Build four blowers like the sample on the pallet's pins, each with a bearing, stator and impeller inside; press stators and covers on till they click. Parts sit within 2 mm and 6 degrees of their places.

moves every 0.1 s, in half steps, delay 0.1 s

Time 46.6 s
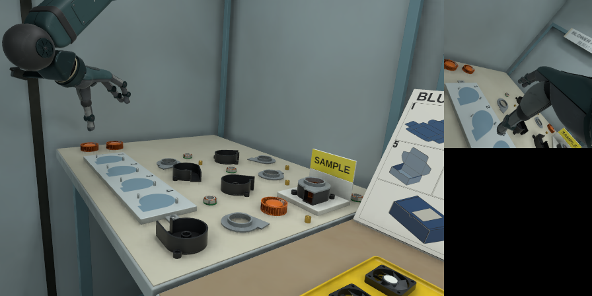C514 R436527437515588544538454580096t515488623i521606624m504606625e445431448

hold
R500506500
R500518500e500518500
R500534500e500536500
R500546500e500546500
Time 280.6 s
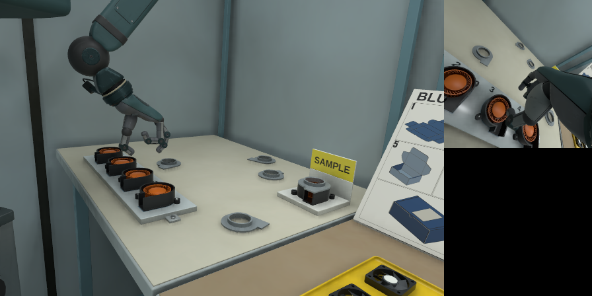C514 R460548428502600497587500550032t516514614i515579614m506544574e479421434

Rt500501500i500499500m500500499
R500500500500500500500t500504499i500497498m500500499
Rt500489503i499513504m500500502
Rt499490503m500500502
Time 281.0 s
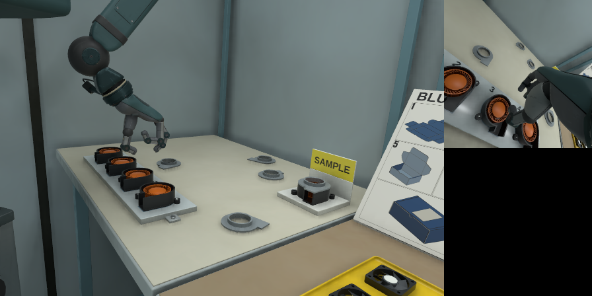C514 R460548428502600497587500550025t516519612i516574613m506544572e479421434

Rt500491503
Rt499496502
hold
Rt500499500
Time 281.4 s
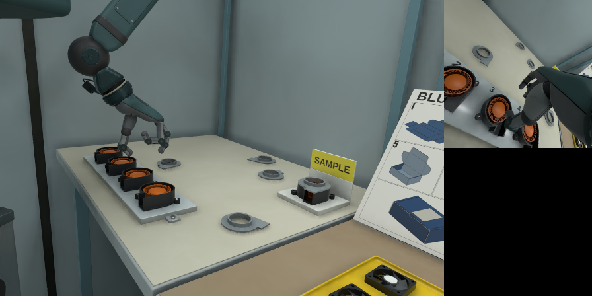C514 R460548428502600497587500550040t515510616i515585617m506543574e479421434

hold
hold
R498496501
hold
hold
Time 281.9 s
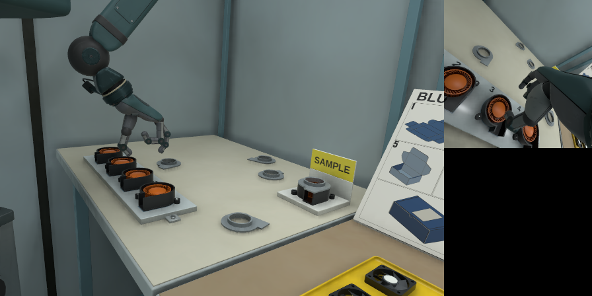C514 R460548428502600497587500550041t515509616i515585617m506544574e479421434

hold
R511500509501500502500t500505493i500495493
R524500520503502500500t500508499i500492499m500500499
R541502537506504501500t500501498i500497495m500500501
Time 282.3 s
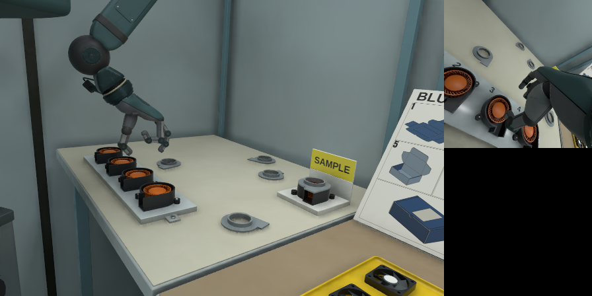C514 R461548429501600497587500550038t515510614i515583615m506544574e479420434

R559502551508506501500t500503500i500497499m500500499
R571502562510506503500t501512497i502489497m500500497
R577502566510508503500t500502499i500499499m500500499
R578504567511510502500t501506499i501495498m500500499
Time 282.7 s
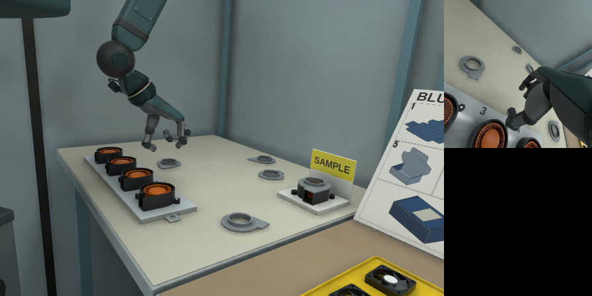C514 R473549439500600503588499547027t515517612i516575611m506544573e476414436

R578504567511510502500t500494496i499507498m500500502
R579502569511510502500t500495497i499506499
R578502567511510502500
R578504567512510503500t500497500
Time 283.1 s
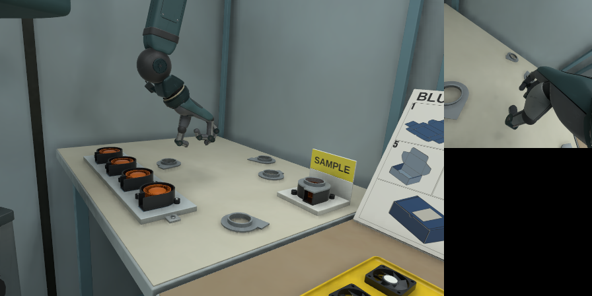C514 R490550455498599511592497540029t516517609i516577609m506543574e474411438

R578504567512510503500
R577502566512510503500
R577502566512510503500
R577504566512510503500
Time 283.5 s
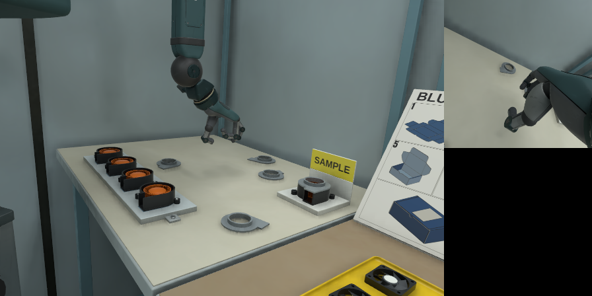C514 R507550470497598520595497532033t516514609i515579609m506544574e473413440

R579504566512512503500
R578504564512512503500
R575506564511510502500
R575512564511510502500
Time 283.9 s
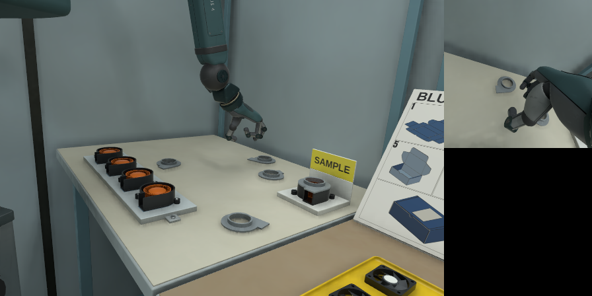C514 R524551485495596529597498523033t516514609i515579609m506544574e474420442

R572522559511510502500
R552540542508508501500
R532554524506504501500
R514548510
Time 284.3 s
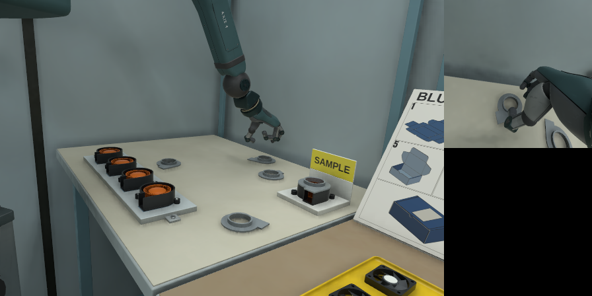C514 R539557498495593536599499517033t516514609i515579609m506544574e474435444

R503532500
R500516497
hold
hold
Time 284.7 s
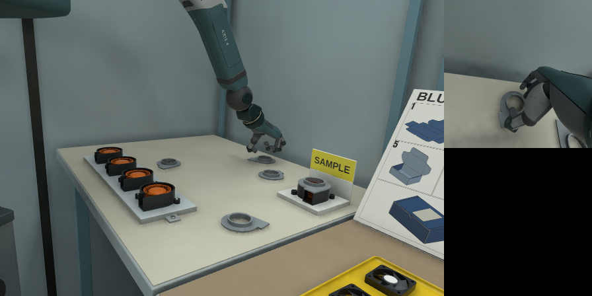C514 R540564499496593537599498516033t516514609i515579609m506544574e474444443

hold
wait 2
R500508497500502500500t500498502i500502502
R502514496
R502516496t499499502i500501502
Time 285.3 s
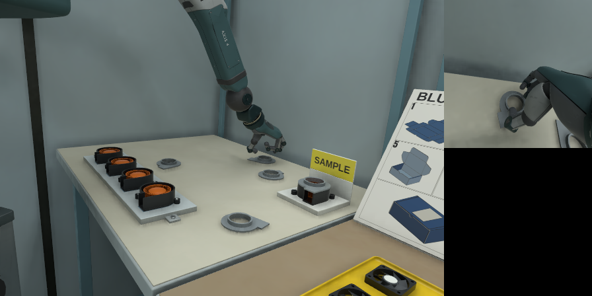C514 R541565499496593537599498516033t516514609i515580610m506544574e474445443

R500516497
R500514500
R500510500
R500506500
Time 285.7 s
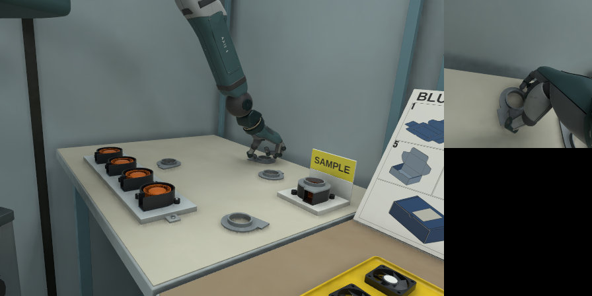C514 R541568499496593537599498515035t515512611i515581612m506544574e473449443

hold
R500504500
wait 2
R500508500t501505496i501495496
R500512503
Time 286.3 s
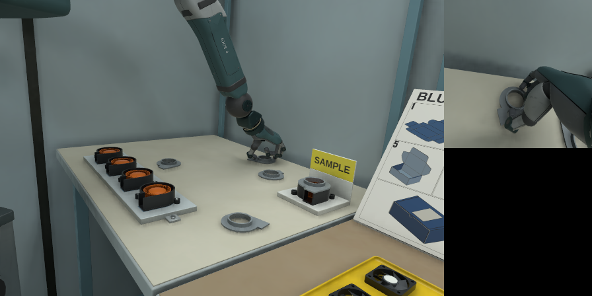C514 R541568499496593537599498515035t515513611i515581612m506544574e473450443

Ri501496497
R500504500499498498500t500505499i499502500
R500502500496496498500t500505500i499502501
R500502500490490497500
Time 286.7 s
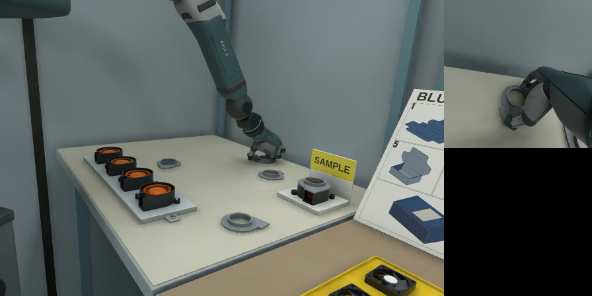C514 R541570499496593537599498516028t517518606i516578608m506544574e473451443

R501502502482480496500t499500500i500498500
R501502502475472493500i500497499m500500498
R500502503470464489500m500500497
R498502501466456487500t499501500m500500497
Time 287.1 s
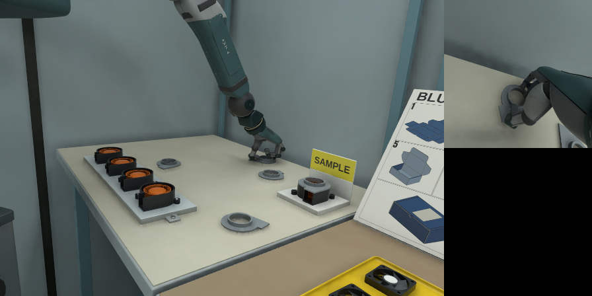C514 R541570499495597525596497529027t517519606i516578608m506544574e473451443

R498502501470456485500m500500497
R501500502474460484500t500502500m500500497
R501500502480466485500
R500500503483472487500i500498499
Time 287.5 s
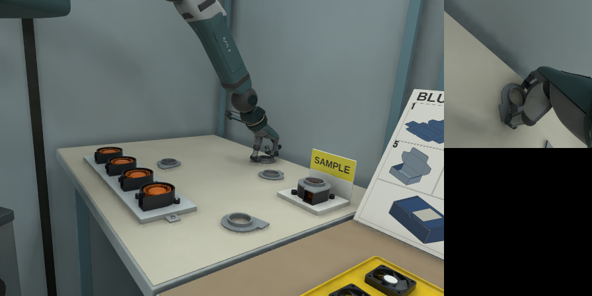C514 R541570498502600501581498558027t516519606i516578608m506544569e472452444

R498500501489480491500
R498500501494490495500
R498500501498496497500
hold
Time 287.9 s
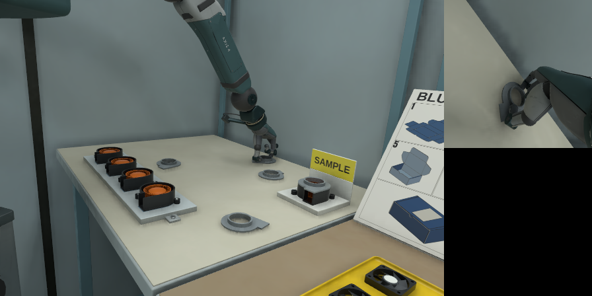C514 R541570498509599493571498570027t517519606i516577607m506544568e472452444

hold
Rt500501500i500499500
R500498500t501500500i500499500
Rt499498500i499502502
R502498499t499497501i499503503
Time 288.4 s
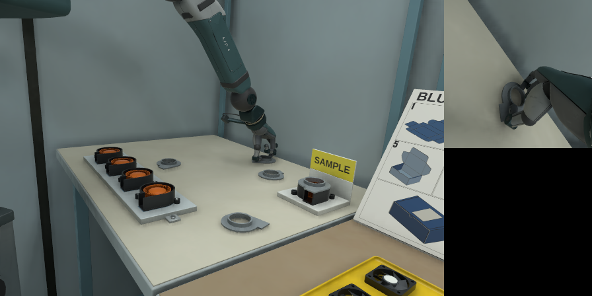C514 R541570498510599493571498571027t517519607i516578608m506544568e472451444

R500490500
R500484500
R500486500502506503500t500498501i500499499m500500502
R500490500507512507500m500500504
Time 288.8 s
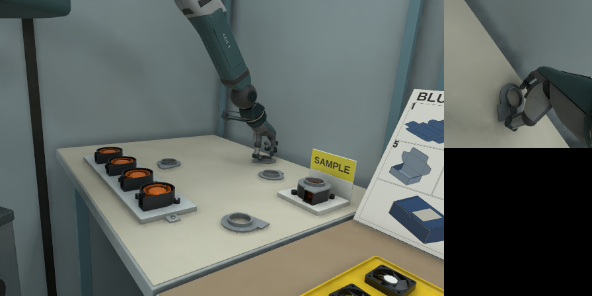C514 R541568498510599493571498570031t516516608i515580610m506544568e472449445

R500494500510516507500m500500504
R500498497511518509500m500500503
R500500497509516509500m500500502
R500500500505510504500
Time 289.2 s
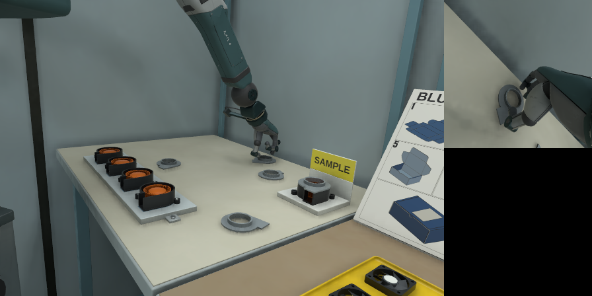C514 R541566498503600500579498561032t516515608i516579609m506543573e473447444

R500500500501504502500
hold
R500500500500500500500
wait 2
R501500502t499498503i499502503
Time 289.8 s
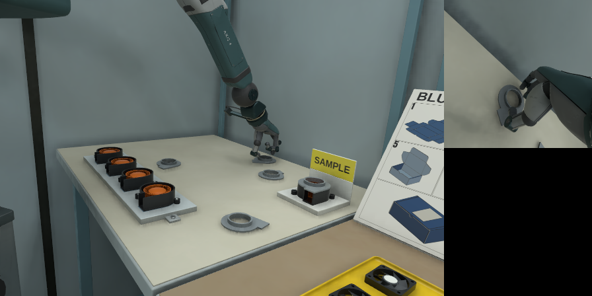C514 R541566498502600501581498558032t516515608i516579609m506543574e473447444

R502500503
R501506502i500501502
R500512500
R500512500
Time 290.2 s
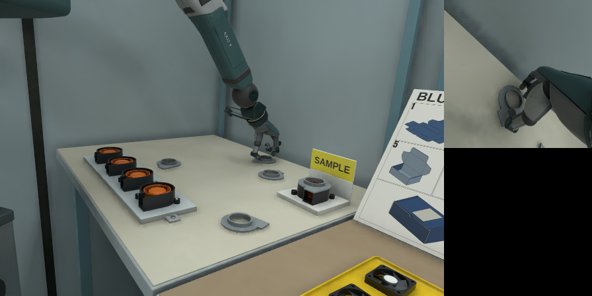C514 R541568498502600501581498558035t515513611i515581612m506543574e472448444

R501508502
R500506500
hold
hold
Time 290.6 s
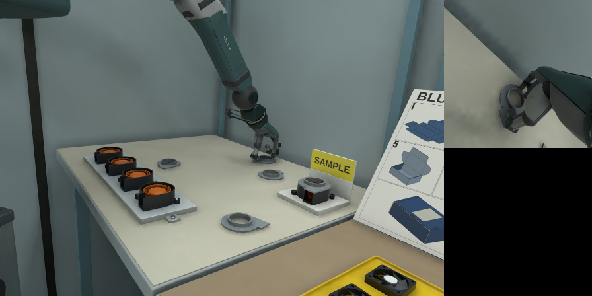C514 R541569498502600501581498558035t515513611i515581612m506543574e472451444

R500508500t502505496i501495496
R500512500t501505496
Rt501504497
Rt501504499i500502501
Rt501505500i499503502
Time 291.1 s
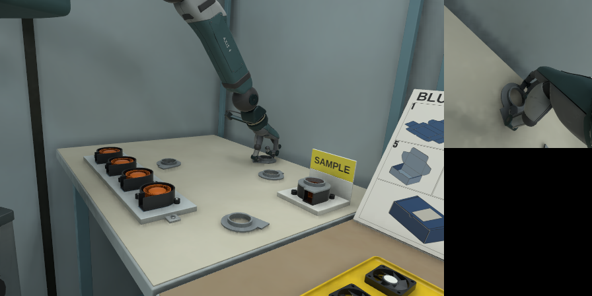C514 R542570498502600501581498558028t516517607i516577608m506543574e472452444

hold
R500504500t500500499i500499499
Rm500500498
Rt500500499i501496498m500500497
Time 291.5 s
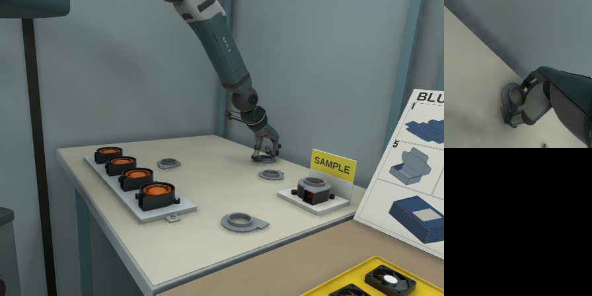C514 R541570498502600501581498558026t517520607i516579609m506543574e472452444

Rt500504499i501495499m500500497
R499500498t500505499i501494499m500500497
R500484500m500500497
R498464501t500506499i501494498m500500497
